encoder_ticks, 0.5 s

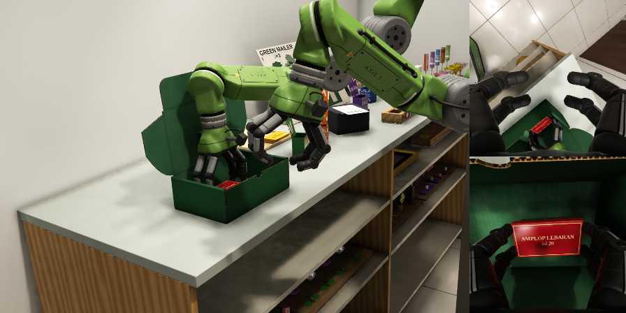R joints -8 28 27 43 140 126 106, 611 -108 840, -5 7 -100, 79 61 0, 93, tips 19 -55 147, 18 54 147, -18 55 147, -18 -54 147. L joints 0 -8 63 74 126 140 -52, 562 198 988, 34 1 -94, 94 3 34, 47, tips 18 31 131, 18 -31 130, -18 -31 131, -18 31 131. Torso joints 711. Base. Camera 818 1039 1297, -19 -93 -31, -97 23 -7
1963,2372,2355,2536,3643,3478,3255,93,19,-55,147,18,54,147,-18,55,147,-18,-54,147,2044,1951,2764,2894,3476,3636,1460,47,18,31,131,18,-31,130,-18,-31,131,-18,31,131,711,0,0,2048

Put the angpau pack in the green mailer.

1963,2370,2356,2538,3643,3477,3255,99,19,-58,147,18,57,147,-18,58,147,-18,-56,147,2043,1951,2764,2894,3476,3636,1460,47,19,31,131,18,-31,130,-18,-31,130,-18,31,131,711,0,0,2048
